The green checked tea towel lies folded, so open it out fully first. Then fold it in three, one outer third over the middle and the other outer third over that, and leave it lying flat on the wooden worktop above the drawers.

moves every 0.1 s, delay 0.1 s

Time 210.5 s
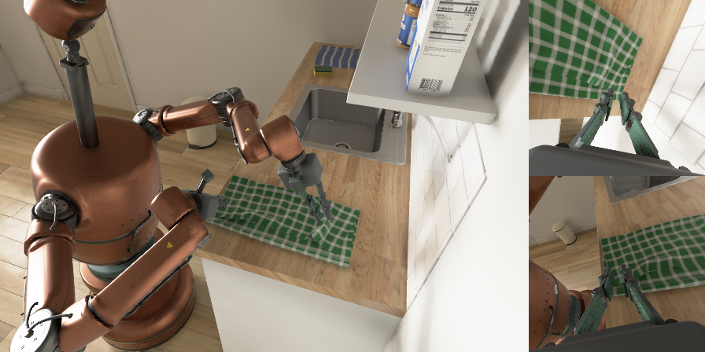C542 R463676422523571567594500467016e392666321 L536670403541590485589457484017e471638489

R505508513479500506500 L515519499470472516500
R505509513479501506500 L515520500471472517500
R505509513480501506500 L515520500471472516500
R505511513481501506500 L514521500472474516500e514525532
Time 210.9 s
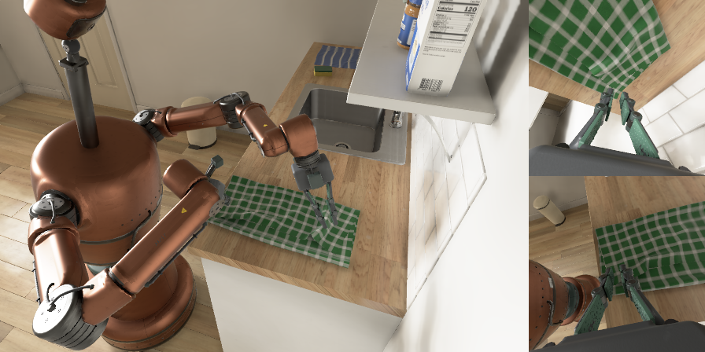C542 R465679426518585550594500467016e404656330 L541676402532589468594475522017e476645497

R504514512482500506500 L512523500474476514500e513525534
R503520510485500504500 L509527500479481511500
R502525508489500503500 L506530500485486508500
R501527504 L503530500491491505500
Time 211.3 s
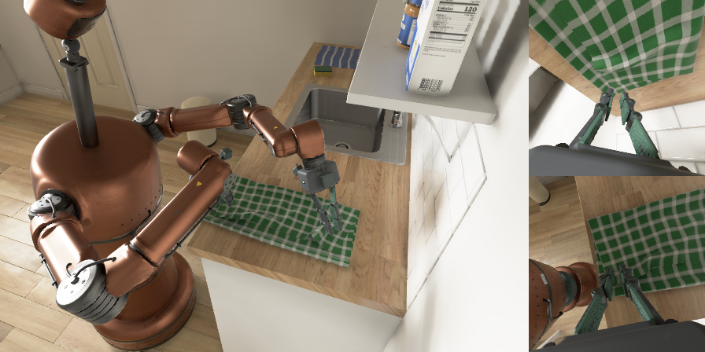C542 R466685430512593535594500467016e412651338 L545684402529584454588495547017e480652506

R500524502497500501500 L502526499495495503500
R500516501 L501518500
L500509500
hold
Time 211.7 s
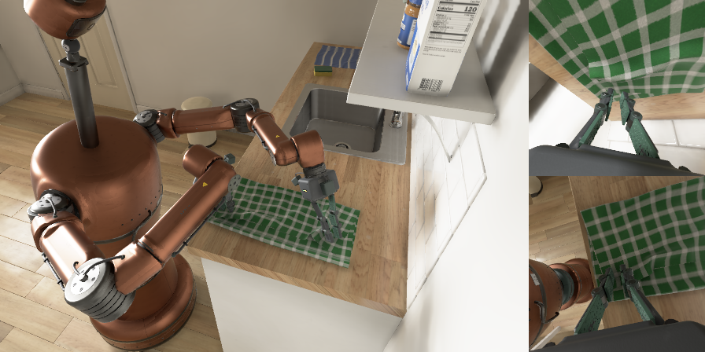C542 R466691430512594533594500467016e413653339 L545691402529583452586500551016e481657509

hold
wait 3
R499501500 L499501500
R500503500 L499502500
R500504500 L499503500
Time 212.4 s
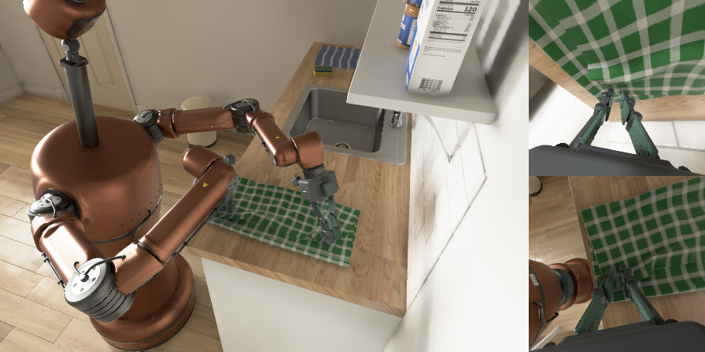C542 R466691430512594533594500467016e413653338 L545691402529583452586500551017e481657509

R500505500 L500504500
R499505500 L500504500
R499505500 L500504500
R499504500 L500504500
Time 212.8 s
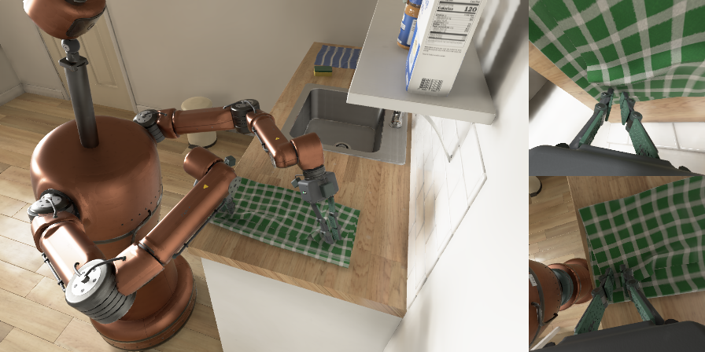C542 R466693430512594533594500467016e413654338 L545693402529583452586500551017e481658509

R499504500 L500504500
hold
L499502500
hold
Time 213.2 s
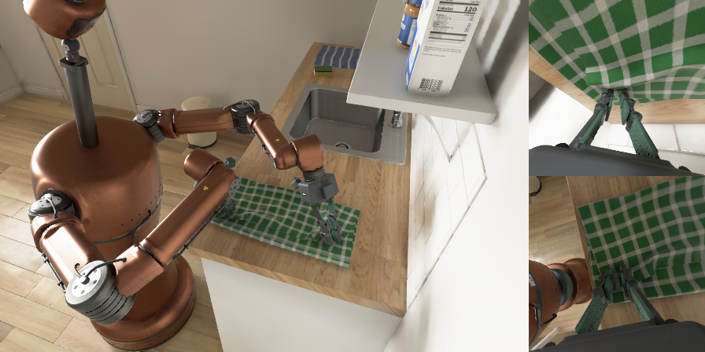C542 R466694430512594533594500467016e413655338 L545694402529583452586500551017e481659509

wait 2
R498501500 L502501499500499500500
R497500501 L505500498500497500500
R494500501 L508500496500495500500
R493500501 L510500494500494500500
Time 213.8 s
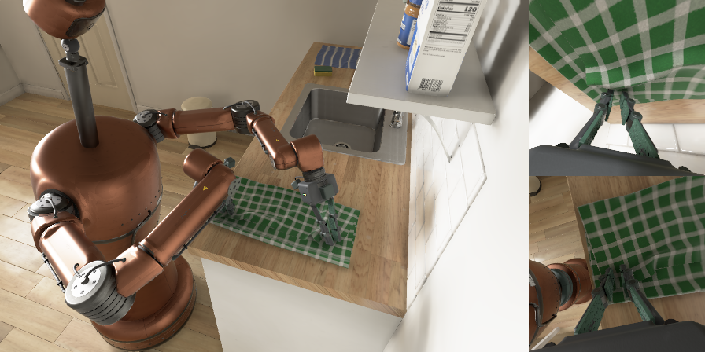C542 R466694430512594533594500467016e413655338 L546694401530583452585500552016e481659508

R492500501 L511500493500493500500
R492500501 L512500493500492500500
R492500501e497495499 L512500493500492500500
R491500501 L511500493500492500500
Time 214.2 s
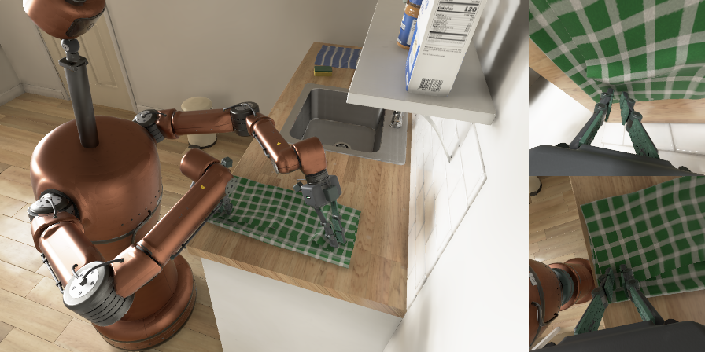C542 R463694431512594533594500467016e412654337 L549694399533583454581500558016e480658503

R492500501 L510500494500493500500
R493501501 L508501494
L506501496500496499500
hold
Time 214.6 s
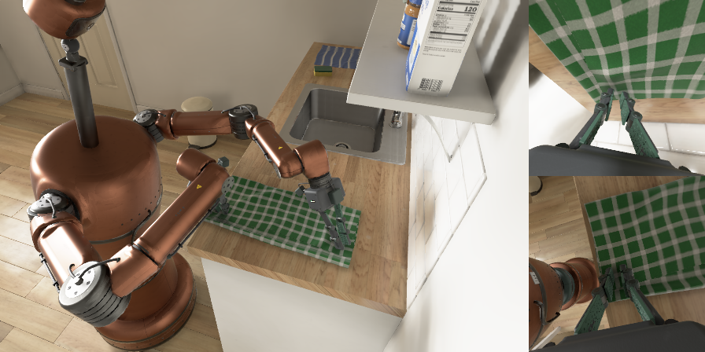C542 R461694431512594533594500467016e411653336 L552694397535583457577500564016e480658499

hold
L501501500499500500500
hold
hold
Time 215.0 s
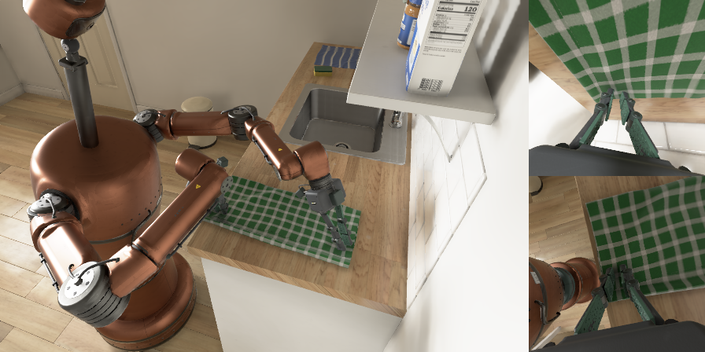C542 R461694431512594533594500467016e411653336 L553694397537583457576500565016e480658498

hold
hold
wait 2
R500499500 L500499500
R499491500 L499491501
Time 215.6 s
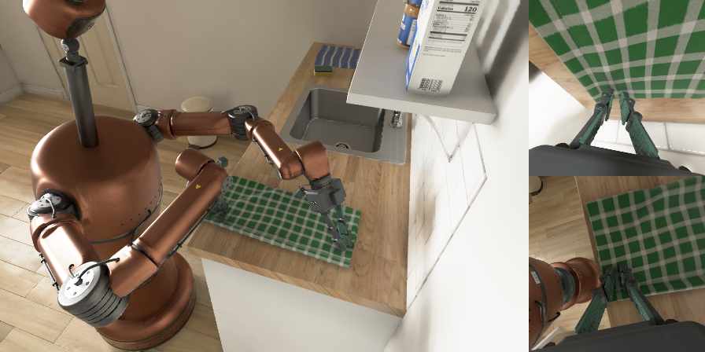C542 R461694431512594533594500467016e411653336 L553694397536582457576501565016e480658499

R499481499500500500540 L498481504500500500540
R496469494500500500540 L493468512500500500540e499481510
R493460488500500500540 L488458522500500500540e499477522
R489456480499500500540 L481454536500500500540e499473541
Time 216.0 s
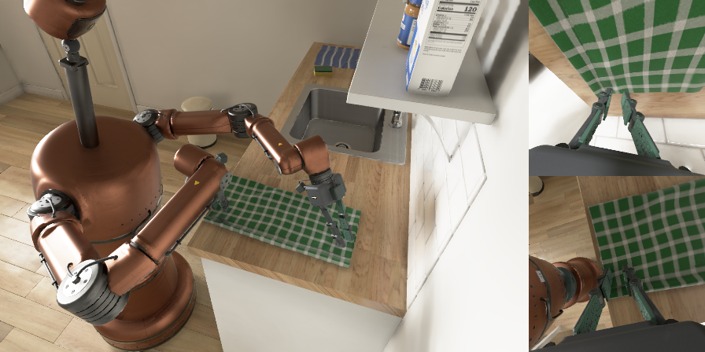C542 R460687430511594533594500467032e410650336 L551686400536582457576500565031e479654501

R486456473500500500540 L476454548500500500540e499476554
R483457469499500500540 L472454556500500500540
R481458466500500500540 L470455561501500501540
R480461465499501500540 L468458564501500501540
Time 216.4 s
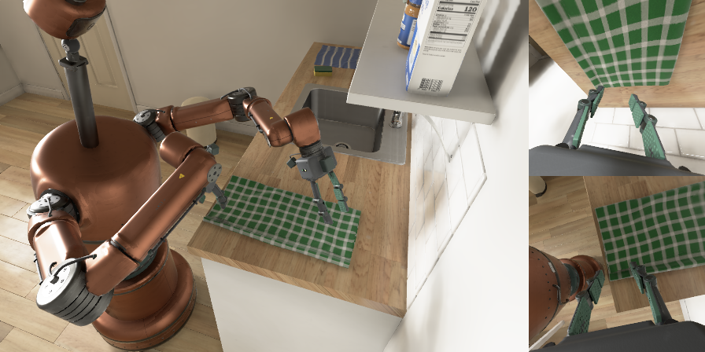C542 R455673421512594533594500467068e403645333 L544672415537582457576500565066e479647519

R480464464499502500540 L468462567502499502540
R478469464499504501540 L467467569503498503540
R478473464498506501540 L466472572503497504540e481483558
R476477463498507501540 L465476573504496505540
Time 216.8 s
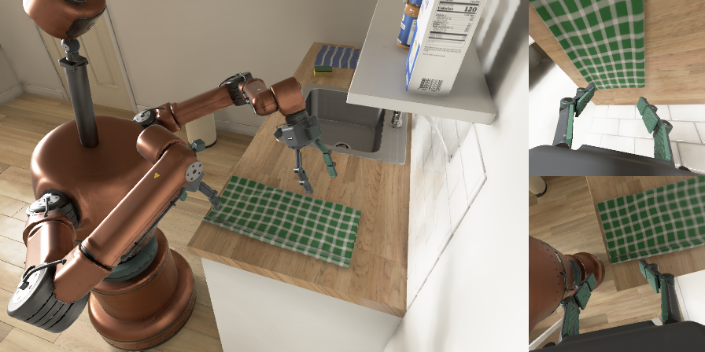C542 R449663410513594532593500464104e394642328 L535662436537583459575500566102e475642537

R477479463498507501534 L464478574504496505536
R476479463498507502500 L464479575505495505500
R476480463498507502500 L465480574505495505500
R476480463497508502500 L465479574505495505500
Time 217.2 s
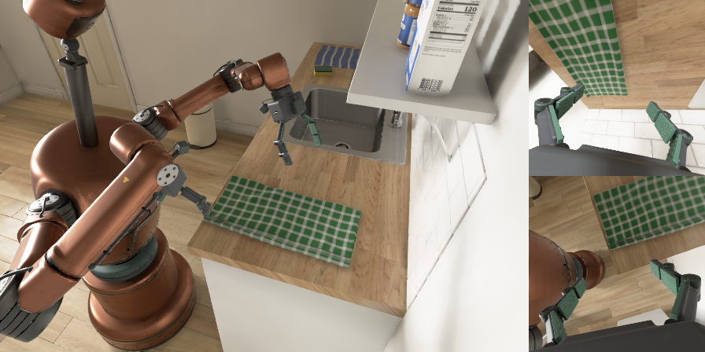C542 R442657399514595529590500457138e384640324 L525655458535586464571500570137e468639555

R477480464497508501500e468493490 L466480572505496505500
R480482469497507501500e472492493 L469482564504496505500
R484486475498505501500 L475486551504497504500e476493529
R489491484 L484491533
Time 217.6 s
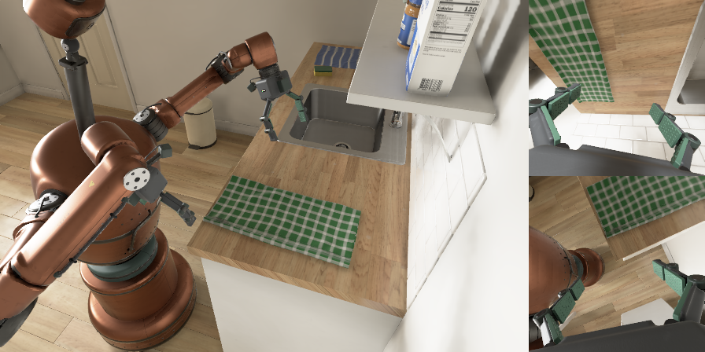C542 R435651389515595526587499450138e375638321 L516649479534589469568500573138e459637568

hold
hold
hold
hold
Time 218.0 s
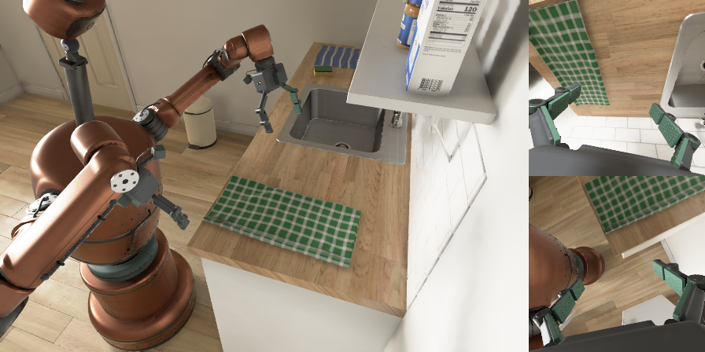C542 R434650387515596525586500449138e373637321 L514649483532590470568500574138e457636570

R500500500
hold
hold
hold
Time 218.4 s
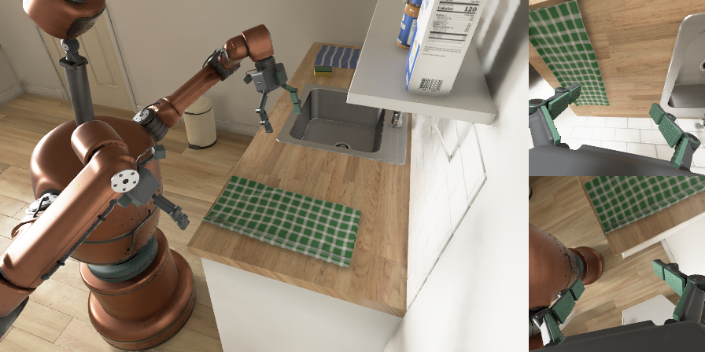C542 R434650387515596525586500449138e373637321 L514648483532590471568500574138e457636570

hold
hold
hold
hold
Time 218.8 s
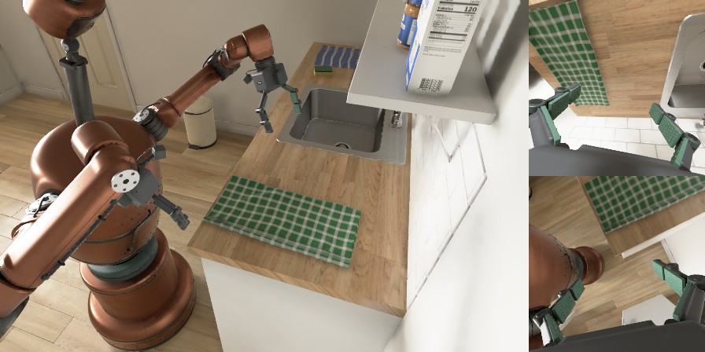C542 R434650387515596525586500449138e373637321 L514648483532590471568500574138e457636570

done
